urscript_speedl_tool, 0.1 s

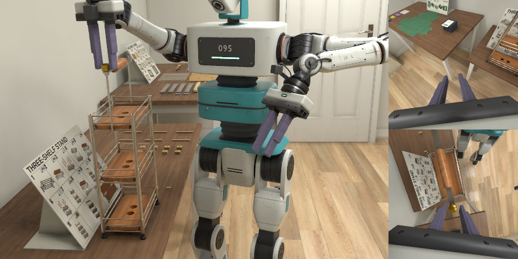R -247 186 1175, 2 100 1, 88 -1 -47, 38. L 163 408 1066, -52 77 -38, -60 0 80, 32. Base. Camera 729, -1 31 95, 100 4 0

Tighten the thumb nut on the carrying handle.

speedl(in_tool([-0.007, -0.004, 0.000, 0.04, 0.04, -1.18]), a=5) # right
rq_move(179) # right
speedl(in_tool([0.000, 0.000, 0.000, 0.00, 0.00, 0.00]), a=5) # left
rq_move(190) # left
set_base([0.000, 0.000, 0.00])
